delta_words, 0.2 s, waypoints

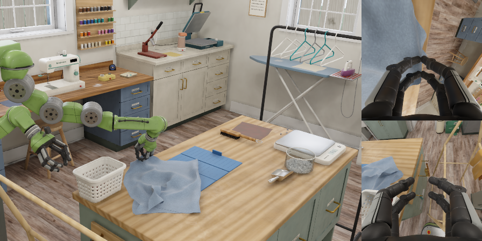R -422 762 1450, 72 64 -28, -47 14 -87, 28, tips 19 -22 146, 18 22 147, -18 22 147, -18 -22 147. L -158 950 1933, -33 86 40, -73 -50 46, 0, tips 20 4 147, 18 -9 147, -18 -7 147, -18 3 147. Camera 1924, 2 36 93, 100 -5 0

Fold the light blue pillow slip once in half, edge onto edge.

R away 1 open 1t500500500i500500500m500500500r500500500 L right 7 up 2 near 3 tipnear 7 tipright 5t499466476i500548462m500545463r500454459
